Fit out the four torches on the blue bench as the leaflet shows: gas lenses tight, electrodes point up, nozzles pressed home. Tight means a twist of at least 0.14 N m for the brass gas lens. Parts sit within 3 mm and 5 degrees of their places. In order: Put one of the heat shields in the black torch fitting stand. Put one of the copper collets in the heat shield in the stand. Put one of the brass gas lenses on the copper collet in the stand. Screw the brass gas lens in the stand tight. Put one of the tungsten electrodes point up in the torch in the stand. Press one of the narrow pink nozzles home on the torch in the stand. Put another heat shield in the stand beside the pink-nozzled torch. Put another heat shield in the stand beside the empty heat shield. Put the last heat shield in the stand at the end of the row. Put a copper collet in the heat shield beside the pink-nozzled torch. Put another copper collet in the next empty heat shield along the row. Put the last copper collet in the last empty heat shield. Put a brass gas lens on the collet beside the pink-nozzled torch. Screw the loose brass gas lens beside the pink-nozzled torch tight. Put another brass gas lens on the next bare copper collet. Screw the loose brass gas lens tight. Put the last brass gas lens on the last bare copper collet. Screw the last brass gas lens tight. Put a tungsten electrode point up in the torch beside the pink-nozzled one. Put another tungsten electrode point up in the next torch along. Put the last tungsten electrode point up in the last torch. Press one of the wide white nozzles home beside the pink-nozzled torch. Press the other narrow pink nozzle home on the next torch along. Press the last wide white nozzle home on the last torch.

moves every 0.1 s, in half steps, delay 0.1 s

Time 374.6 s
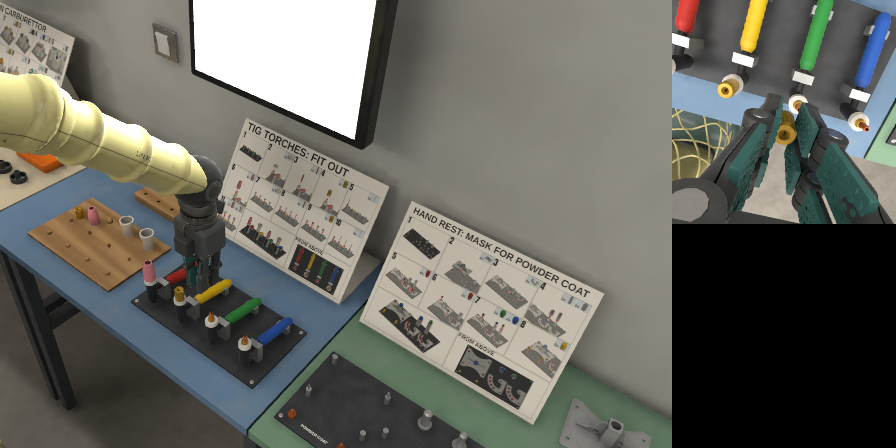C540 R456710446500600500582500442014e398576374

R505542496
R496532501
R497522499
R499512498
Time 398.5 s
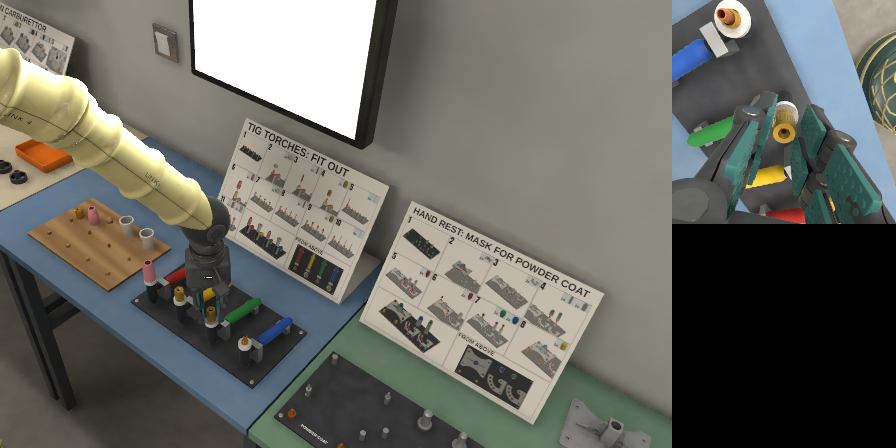C540 R459727443500600501403500474024e396577397

R498498501500440500500
R501500502500440500500
R501500502500440500500
R500500500500440500500
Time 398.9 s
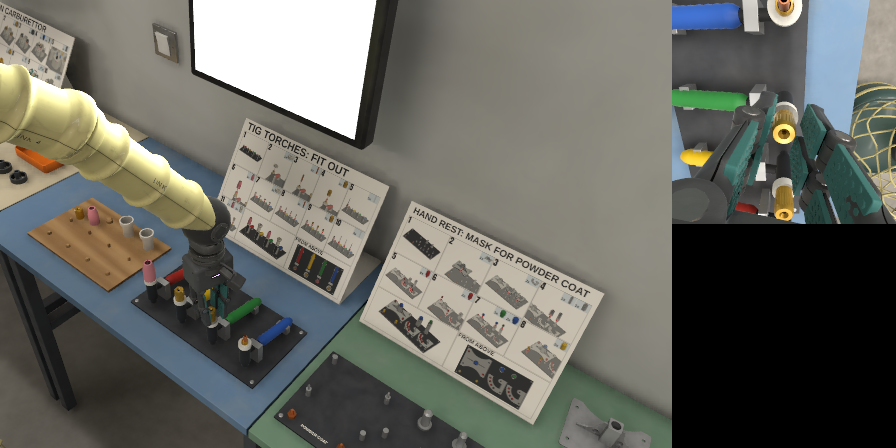C540 R459727443500600501425500434024e402579387

R497498499500440500500
R496498501500440500500
R498500501500440500500
R500502500500440500500
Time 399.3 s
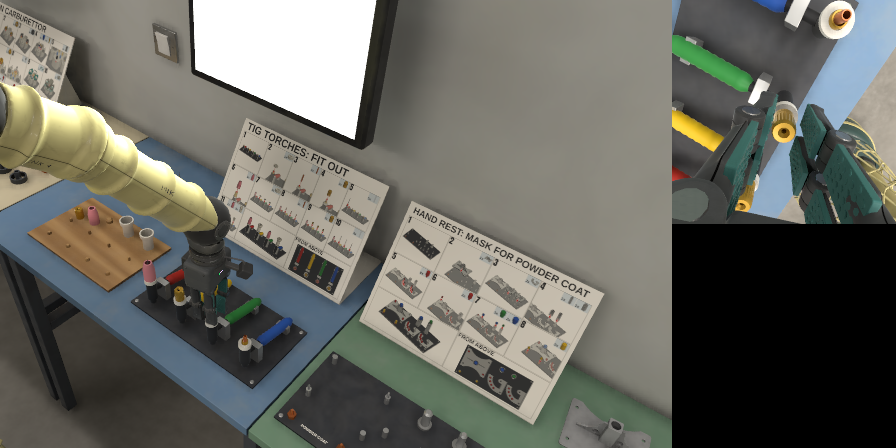C540 R459727443500600500463500407024e408581378

R500500500500440500500
R498498501500440500500
R498498501500440500500
R500500500500440500500
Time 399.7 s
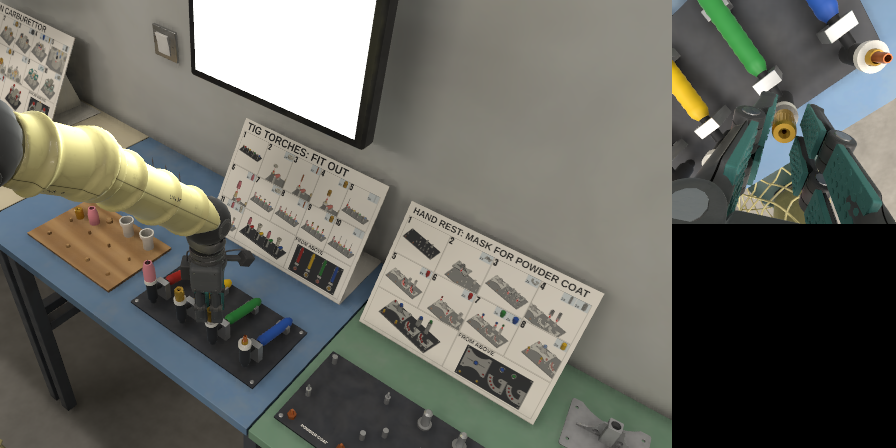C540 R459727443500600500509500400024e415585369

R500500500500440500500
R500500500500440500500
R498500501500442500500
R498500501500442500500
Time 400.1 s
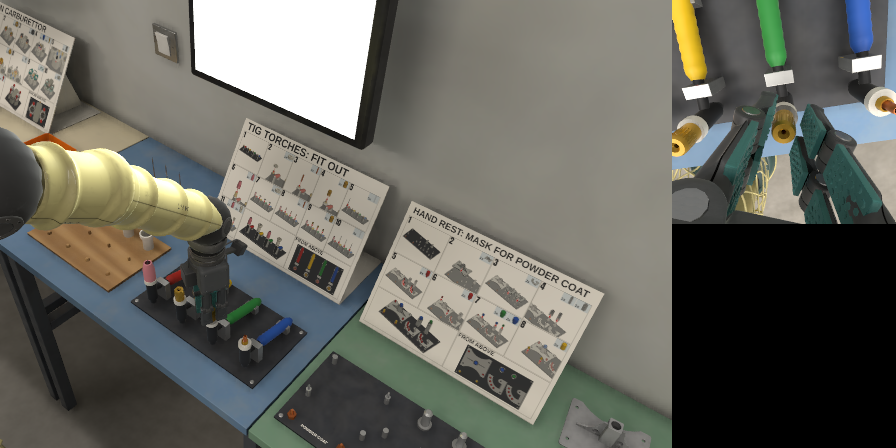C540 R459727443499600500552500415024e422590360

R499500503500440500500
R500500500500440500500
R500500500500440500500
R498498501500438500500
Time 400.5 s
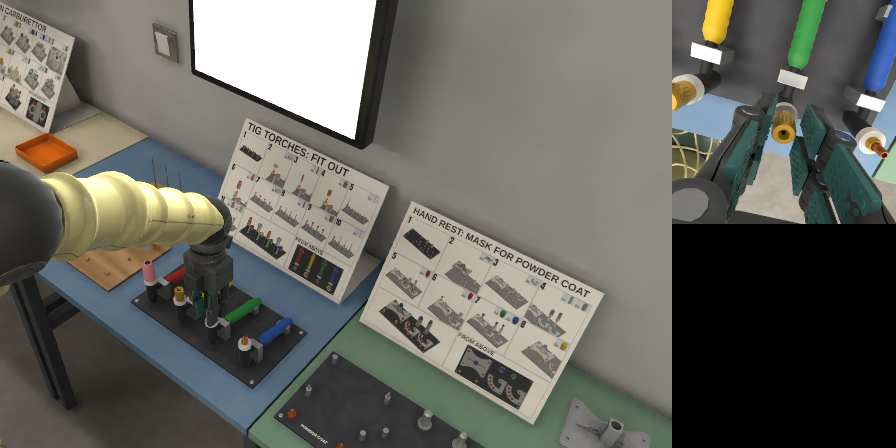C540 R459727443499600500585500447024e428596353

R498498501500440500500
R498500501502440499500
R499502498500440500500
R500500500500452500500
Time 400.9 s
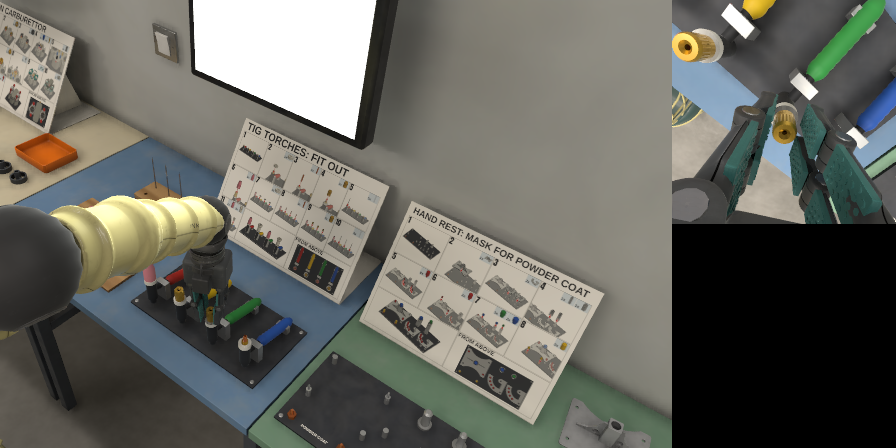C540 R459727443500600500600500491024e434603346

R499500503500476500500
hold
R498498501
hold
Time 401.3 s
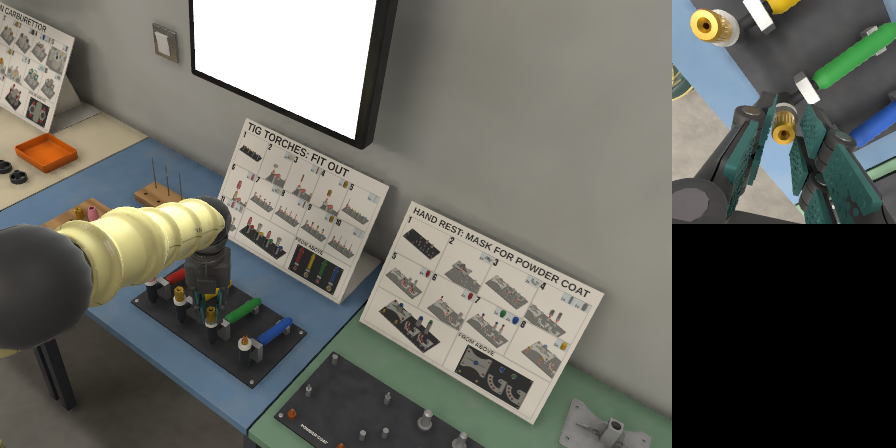C540 R459727443500600500600500508024e436607343

hold
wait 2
R497500499500500500476
hold
hold
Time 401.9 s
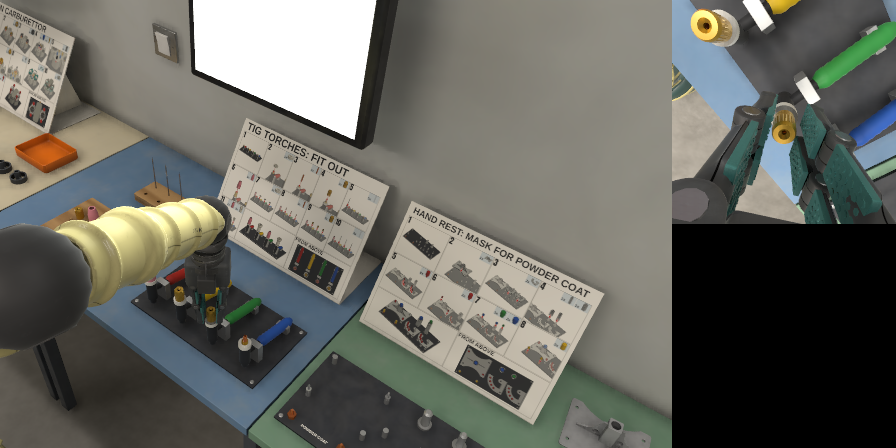C540 R459727443500600500600500507023e436607343

hold
R498498501
hold
hold
hold
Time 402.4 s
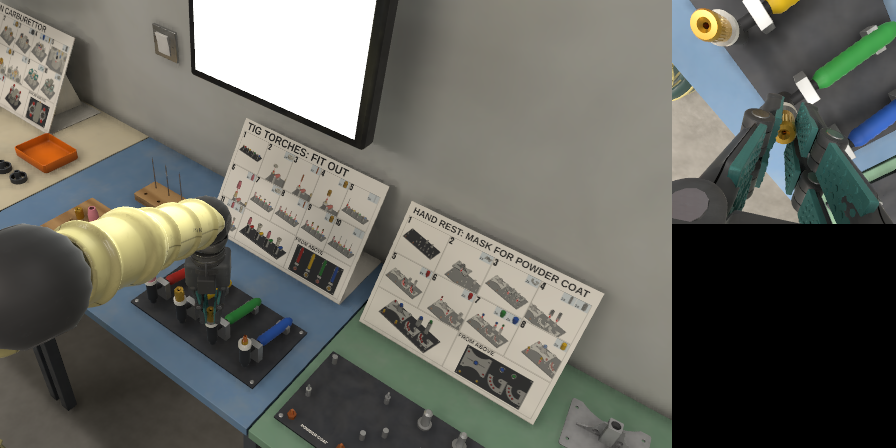C540 R459727443500600500600500508014e436607343

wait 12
R498498501500514500500
R498498501500540500500
R498498501499560498500
R498498501499568498500
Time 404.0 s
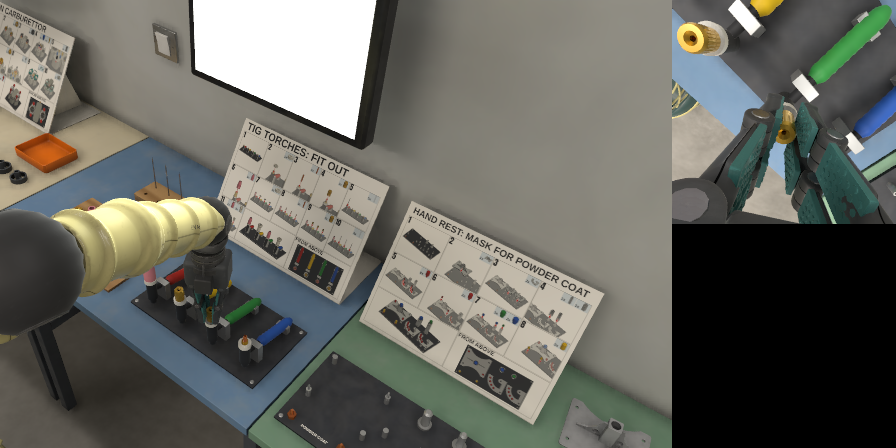C540 R459727443500600500599500487014e434604345

R498498501500568500500
R498498501498566501500
R498498501498562501500
R498498501500562500500
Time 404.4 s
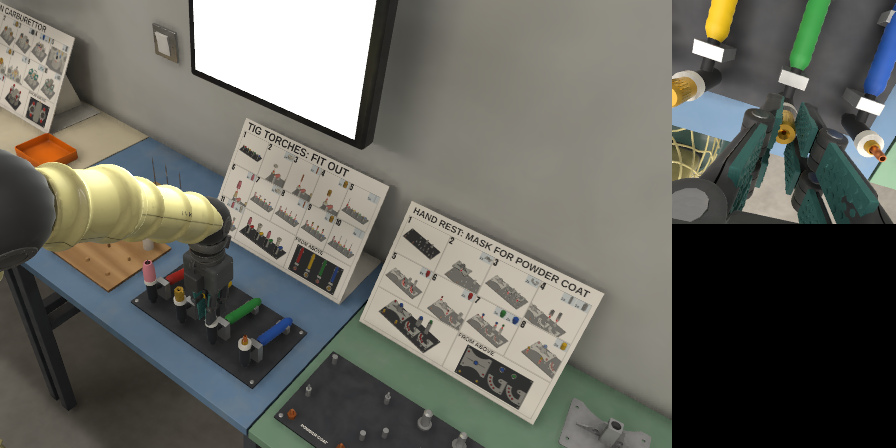C540 R459727443500600500580500440014e426594355

R498498501500564500500
R498498501498566501500
R498498501498564501500
R498498501500564500500
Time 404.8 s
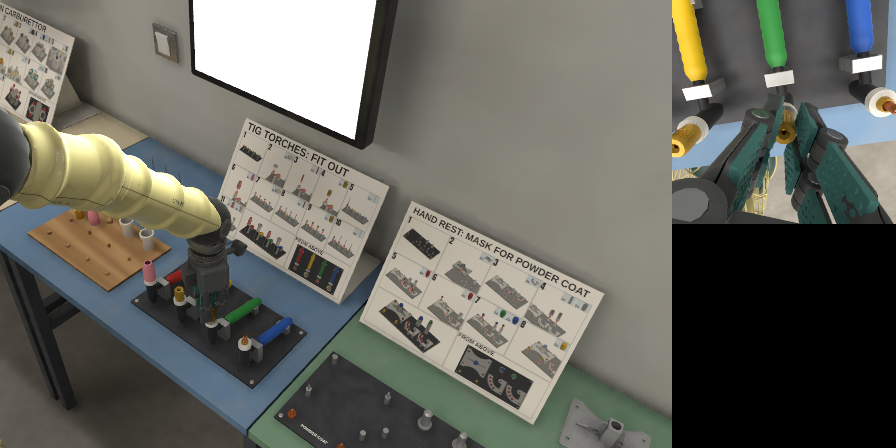C540 R459727443499600501542501409014e417587366

R498498501500566500500
R498498501498566501500
R498498501498566501500
R498498501498568501500
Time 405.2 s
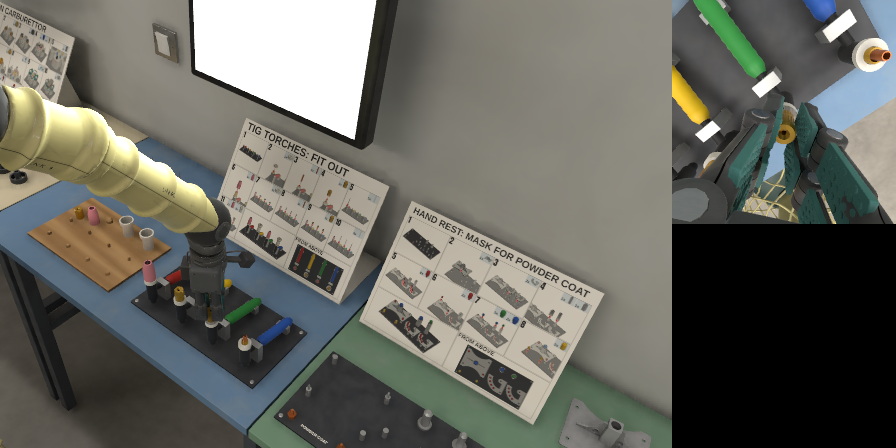C540 R459727443500600501493501400014e409581378

R498498501498570501500
R498498501498570501500
R498498501498570501500
R498498501498570501500
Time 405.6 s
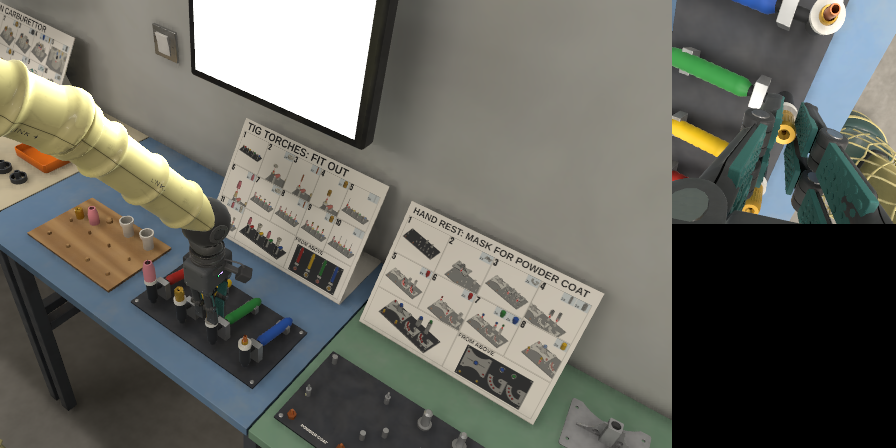C540 R459727443500600501443501418013e400578390

R498498501498570501500
R498498501498570501500
R498498501498570501500
R498498501498572501500
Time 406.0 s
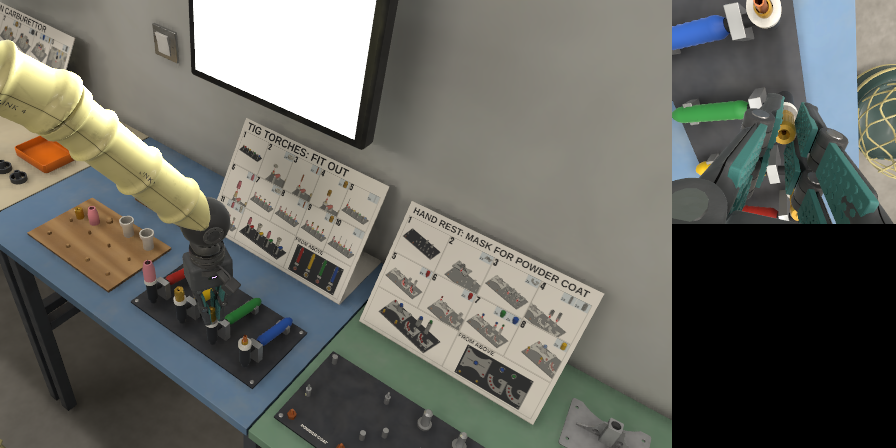C540 R459727443500600501409501459013e392577403

R499498503498558501500
R499498503498530501500
R498498501500508500500
hold
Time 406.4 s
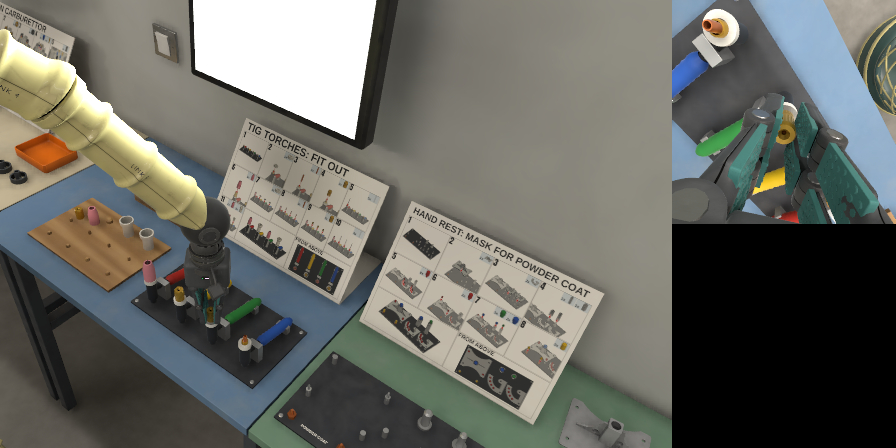C540 R459727443500600501400500493013e386578414

hold
R498498501500500500514
R498498501500500500510
hold
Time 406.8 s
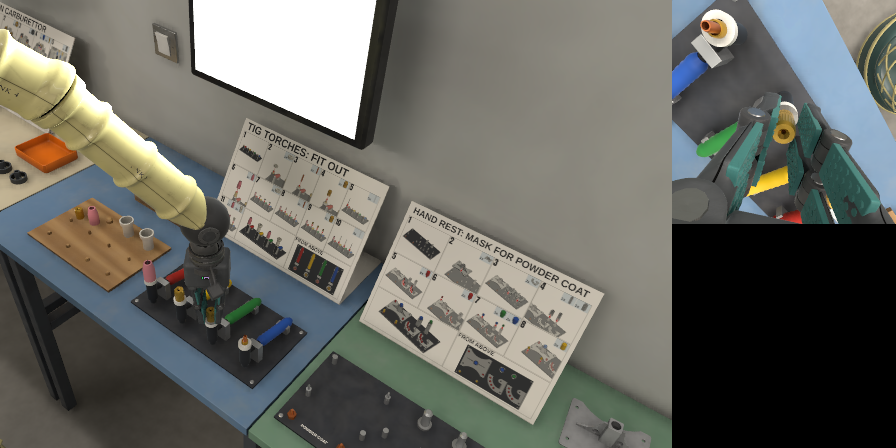C540 R459727443500600501400500494027e385578414

R500500500
hold
hold
hold
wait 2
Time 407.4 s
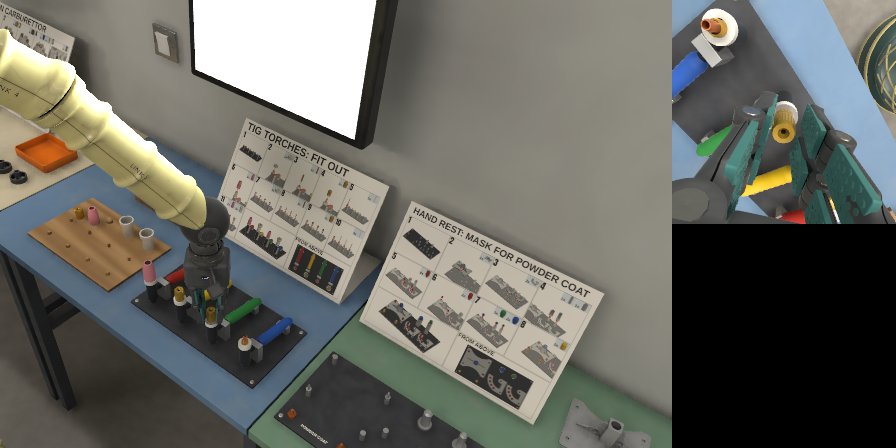C540 R459727443500600501400500493024e385578414

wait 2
R500500500500490500500
R500500500500466500500
R500500500500448500500
R499498498500440500500
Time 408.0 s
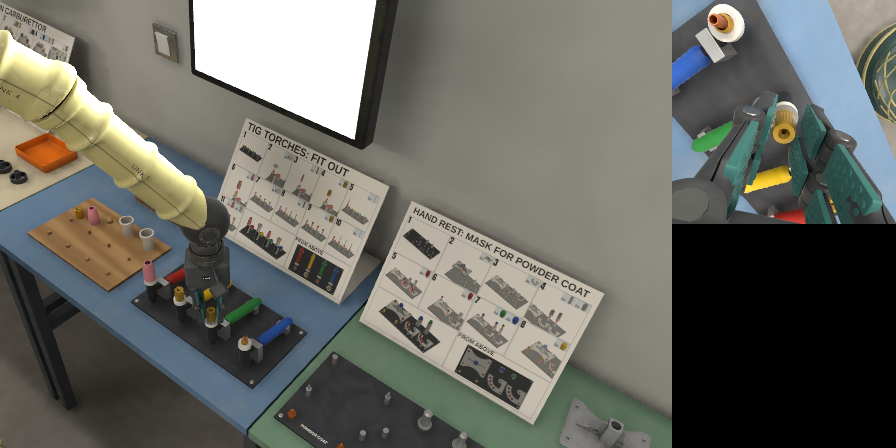C540 R459727443500600501402500482024e387578412

R499498498500440500500
R498500501500440500500
R498500501500440500500
R500500500500440500500
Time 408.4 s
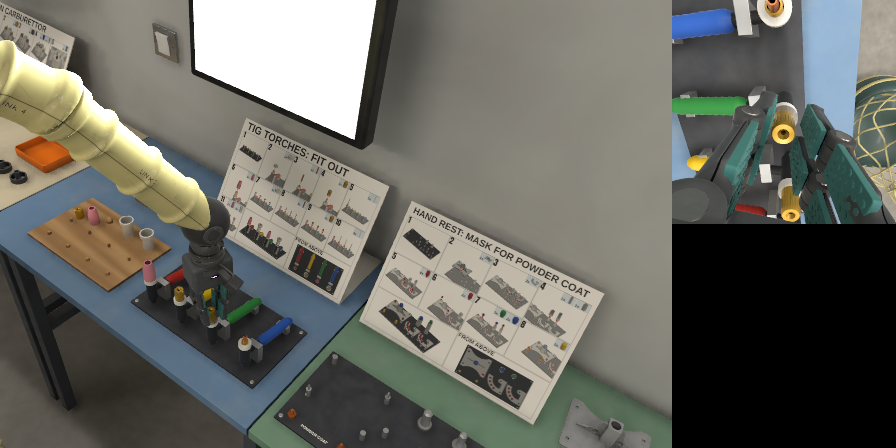C540 R459727443500600501420500440024e393577402

R500500500500440500500
R498500501500440500500
R499498503500438500500
R500498500500440500500
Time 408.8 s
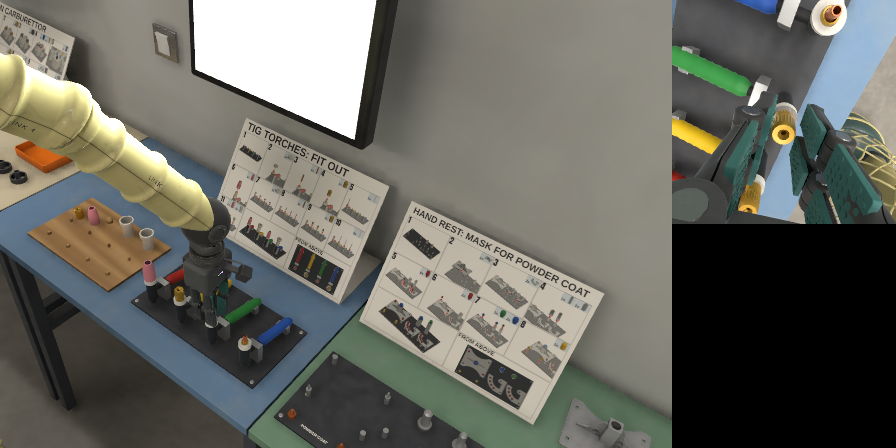C540 R459727443500600501455500410024e399578392

R498500501500440500500
R498500501500440500500
R500500500500440500500
R500500500500440500500
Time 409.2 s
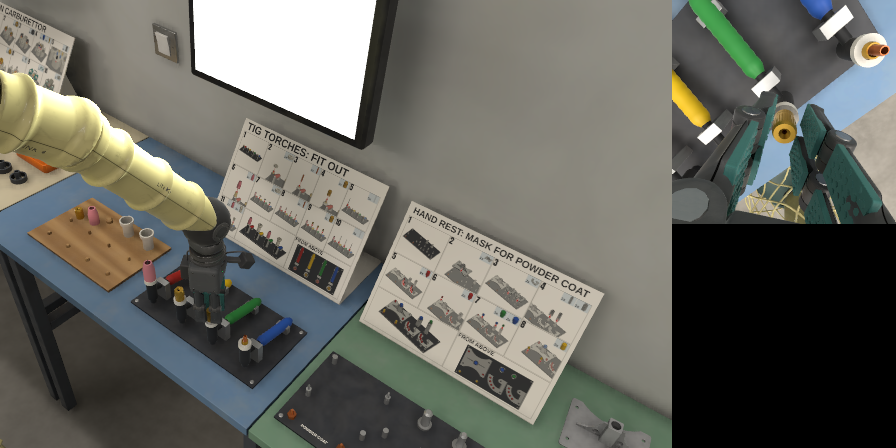C540 R459727443500600500501500400024e406580382

R500500500500442500500
R498500501500440500500
R498498501500440500500
R498498501500440500500
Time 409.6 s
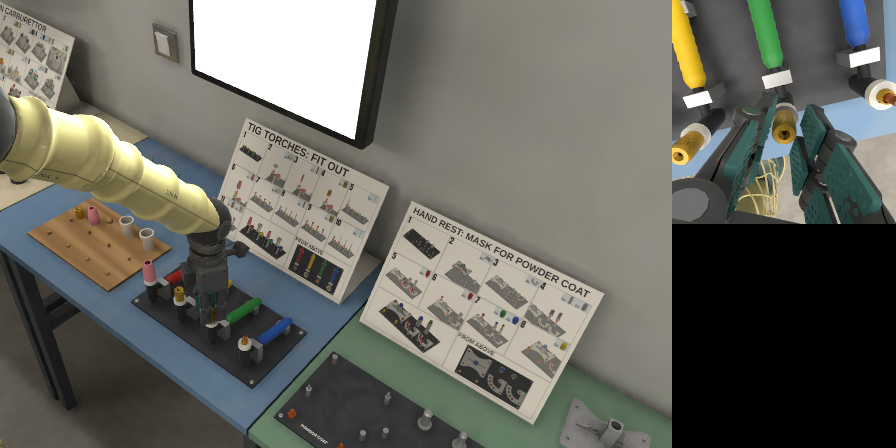C540 R459727443499600500546501411024e412583373

R500500500500440500500
R500500500500440500500
R498500501500440500500
R498500501500442500500
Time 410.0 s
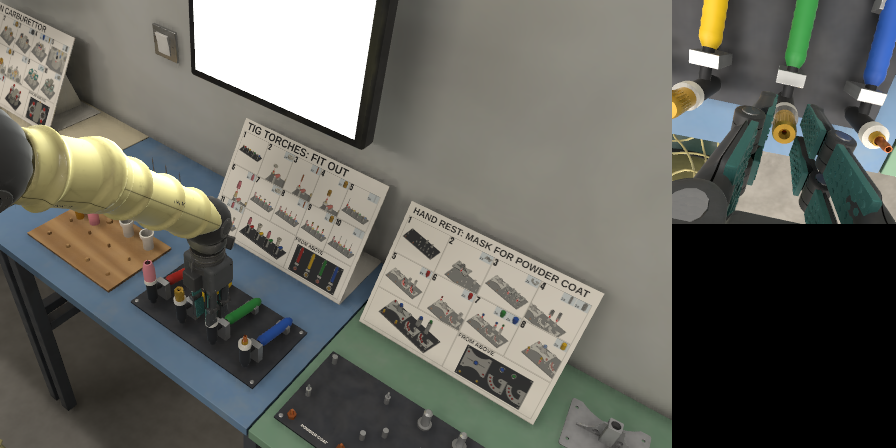C540 R459727443499600500581501441024e419588364

R498500501500440500500
R500500500500440500500
R500500500500440500500
R500500500500450500500
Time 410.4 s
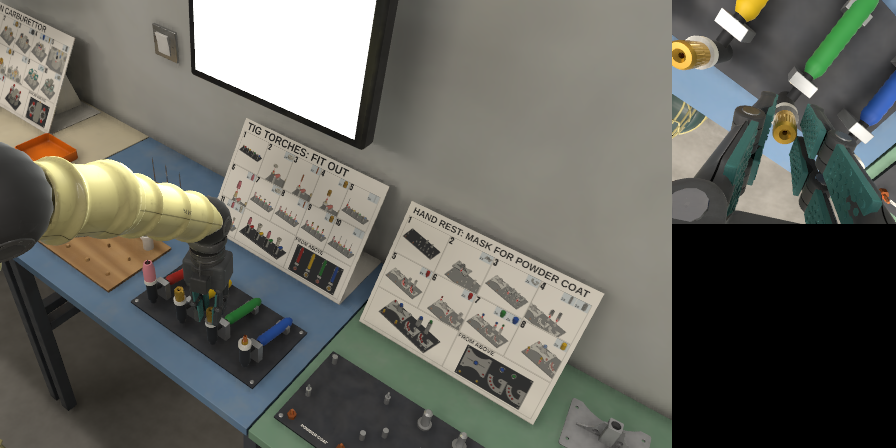C540 R459727443499600500599501483024e426594356

R498498501500472500500
hold
hold
hold
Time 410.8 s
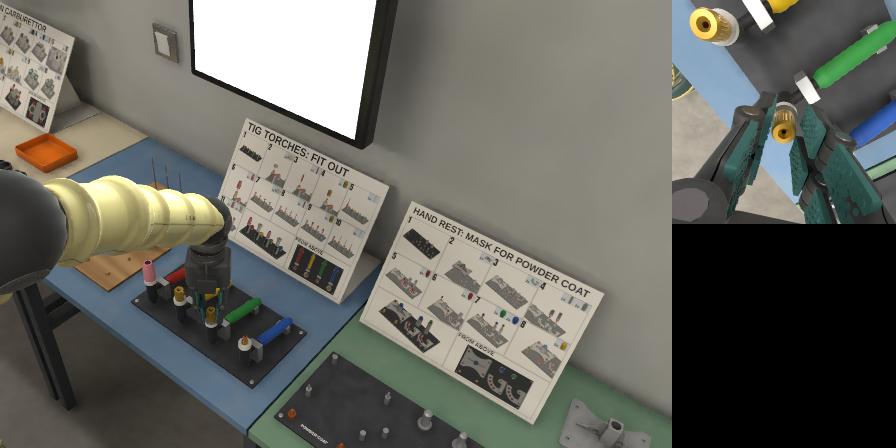C540 R459727443499600500600501507024e429598352

hold
hold
hold
R498500501500500500476
hold
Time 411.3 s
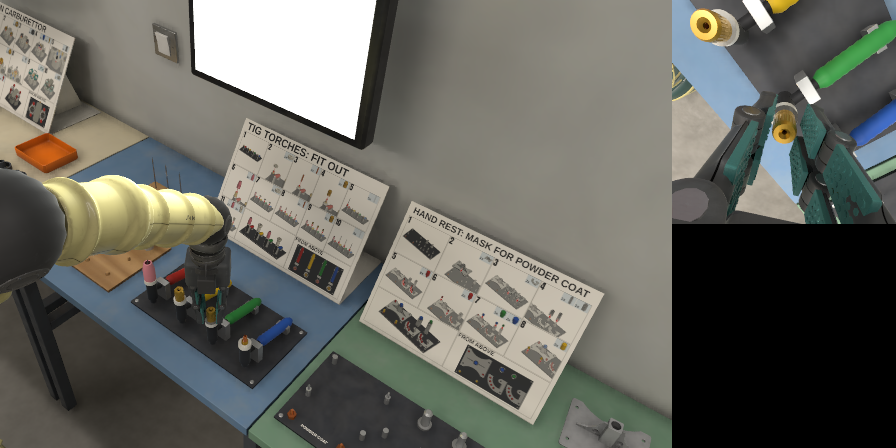C540 R459727443499600500600501507023e429597352

hold
hold
R500500500
hold
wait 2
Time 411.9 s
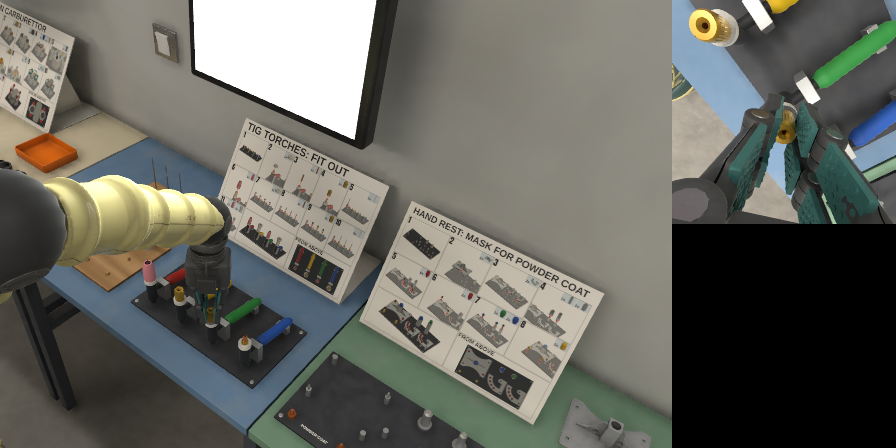C540 R459727443499600500600501507014e429598352

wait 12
R498498501500510500500
R498498501500536500500
R498500501500558500500
R498500501500566500500
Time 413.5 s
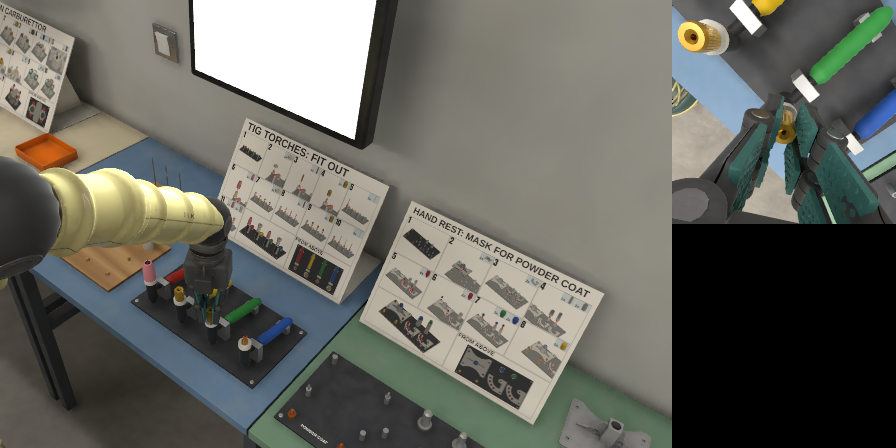C540 R459727443499600500599501489014e427595354

R499498503500564500500
R497498503500564500500
R497498503500564500500
R499498503498566501500
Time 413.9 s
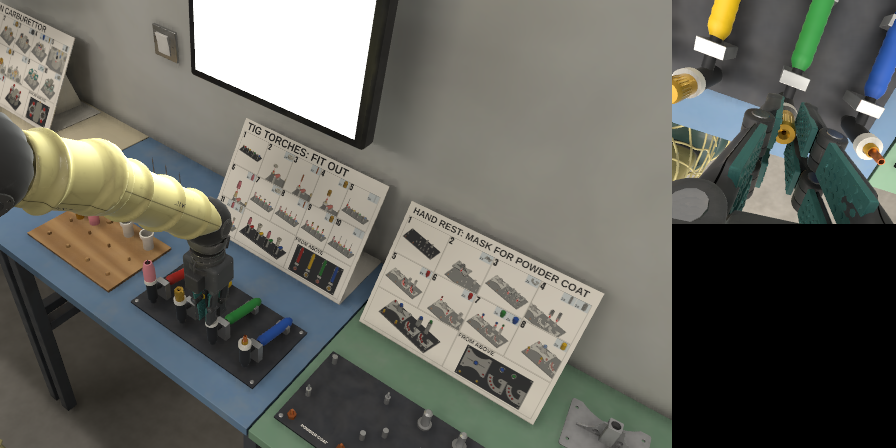C540 R459727443499600501582501442014e419588364

R498498501498566501500
R498498501500566500500
R496498501500566500500
R497498503500568500500
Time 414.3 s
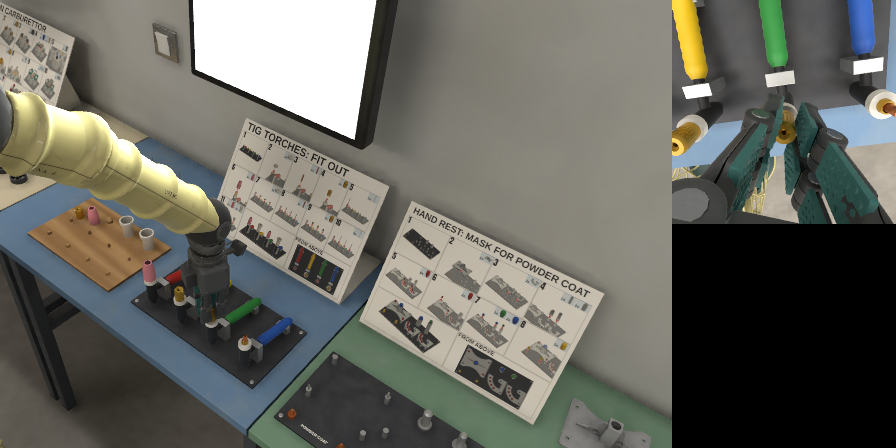C540 R459727443499600501544501410014e410582376

R497498503498570501500
R499498503500570500500
R498498501500570500500
R498498501500572500500
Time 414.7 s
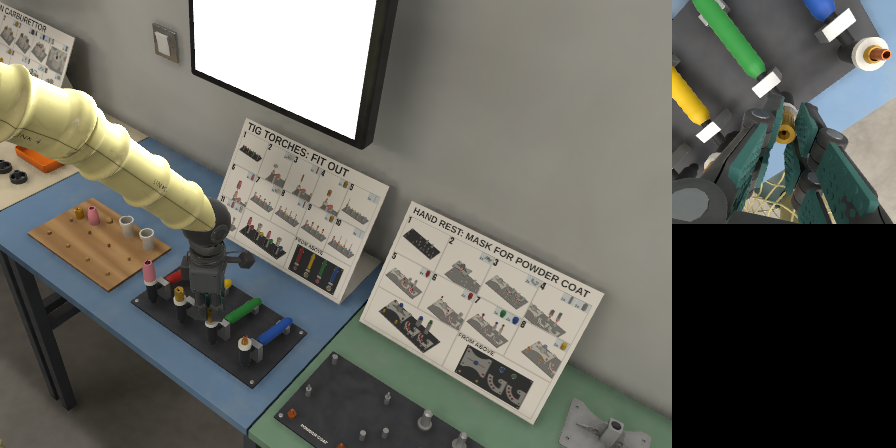C540 R459727443500600501492501400013e402579388

R499498503500570500500
R499498503498570501500
R498498501500570500500
R498498501500570500500
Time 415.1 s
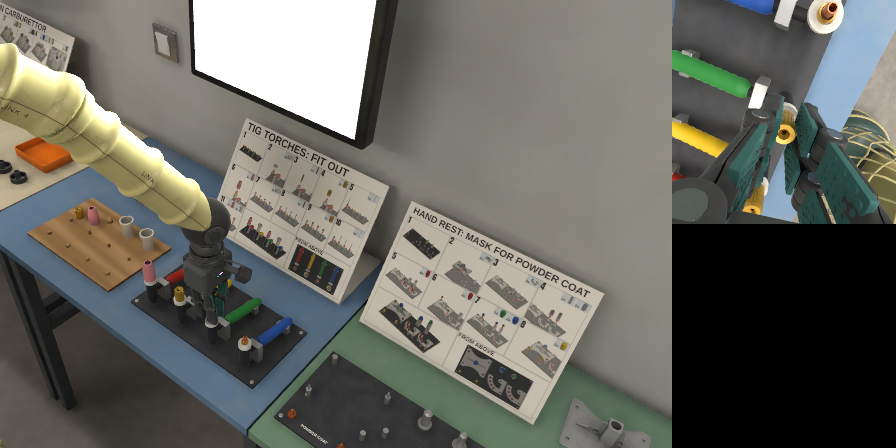C540 R459727443500600501441501419013e393577401

R498498501498570501500
R498498501498570501500
R498498501500570500500
R498498501500570500500
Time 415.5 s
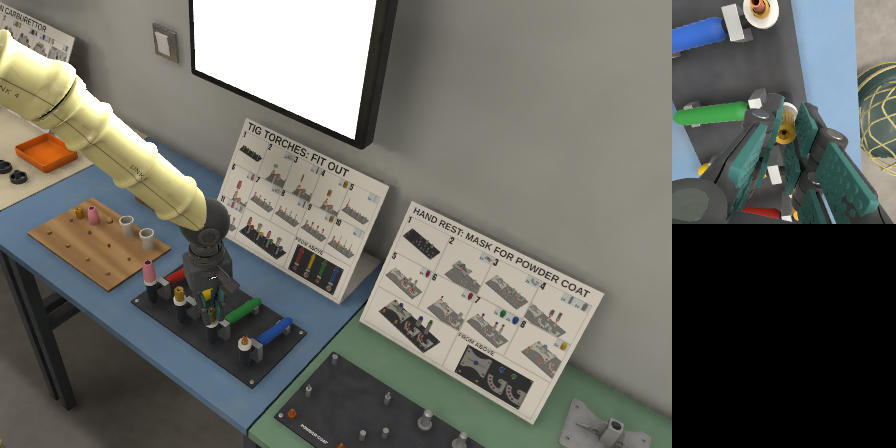C540 R459727443500600501408501461013e385578414

R498498501498558501500
R498498501498528501500
hold
hold
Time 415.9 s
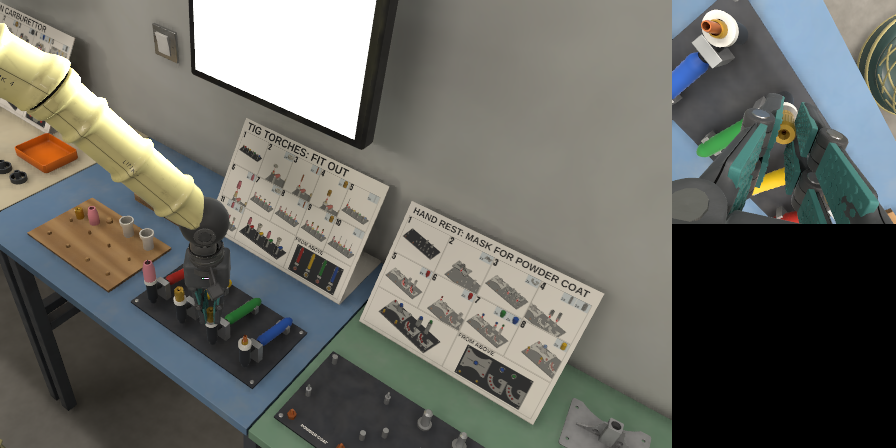C540 R459727443501600501400501494013e380580424

R500500500500500500515
R500500500500500500510
hold
hold
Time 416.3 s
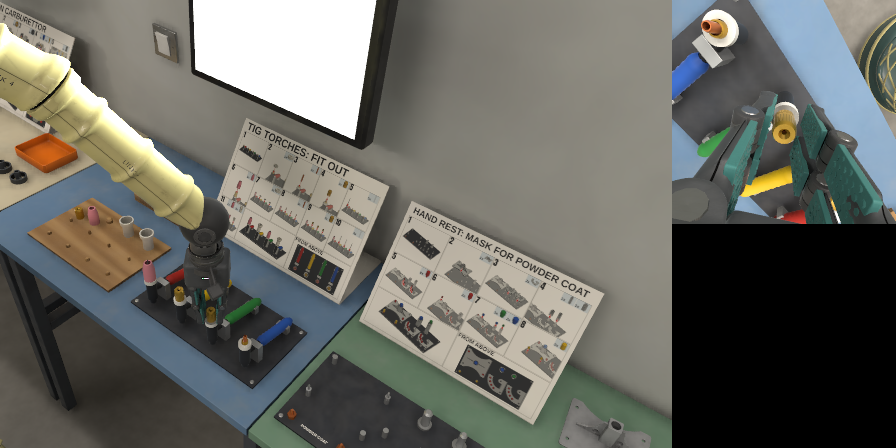C540 R459727443501600501400501494024e380580424

hold
R497498499
hold
hold
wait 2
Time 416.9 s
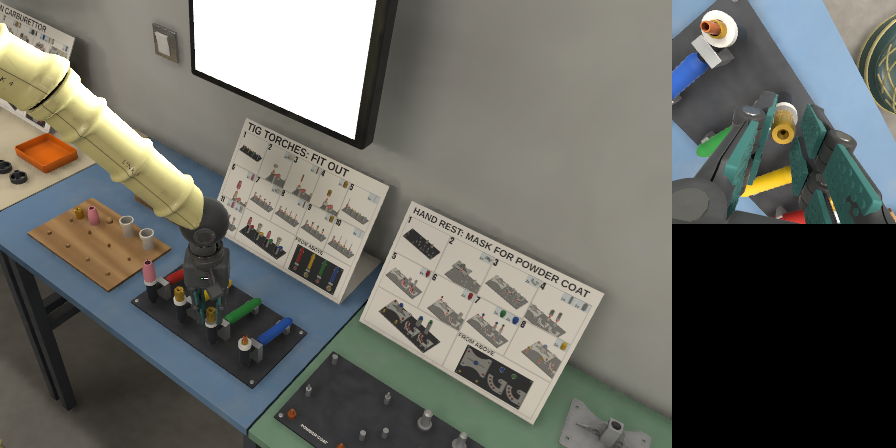C540 R459727443501600501400501493024e379580424

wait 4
R500500500500488500500
R500500500500464500500
R500500500500446500500
R500498500500440500500
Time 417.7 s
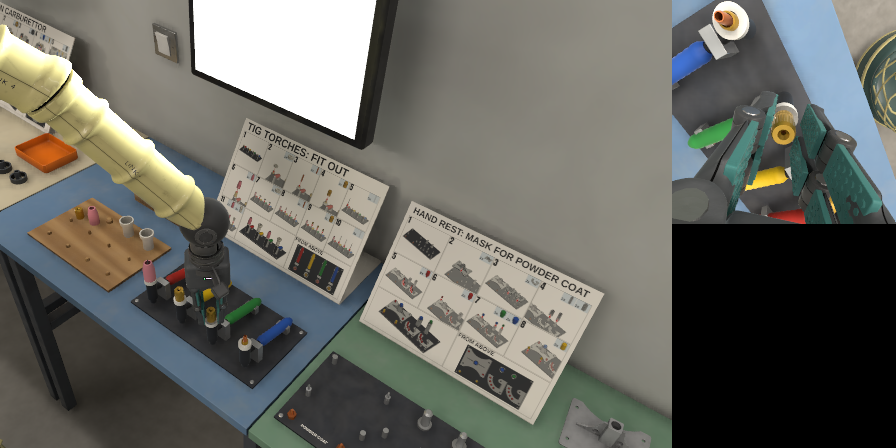C540 R459727443500600501403501476024e381580421

R500498500500438500500
R499500503500440500500
R500500500500440500500
R500498500500440500500
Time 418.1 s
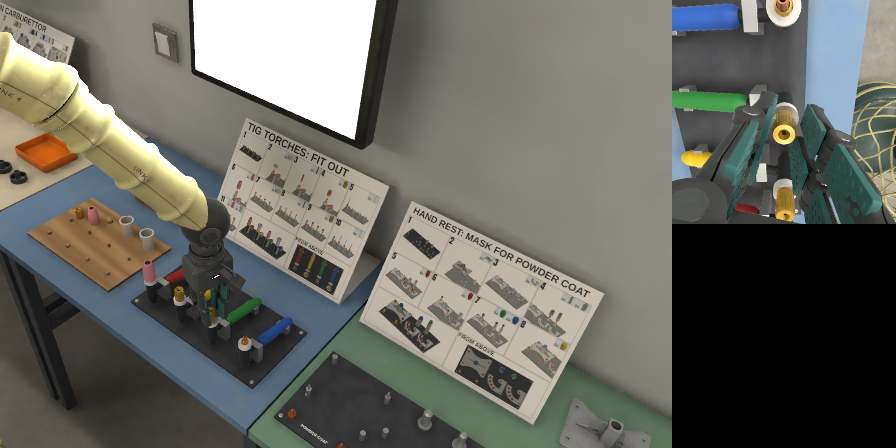C540 R459727443500600501424501435024e387578411

R498498501500440500500
R498500501500440500500
R499500498500440500500
R499500498500440500500
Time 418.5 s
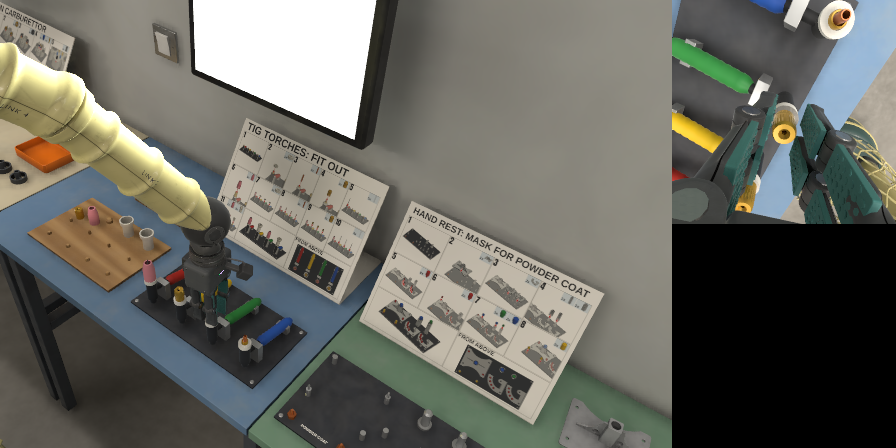C540 R459727443500600501462501408024e393577401

R498500501500440500500
R498498501500440500500
R500498500500440500500
R500500500500440500500
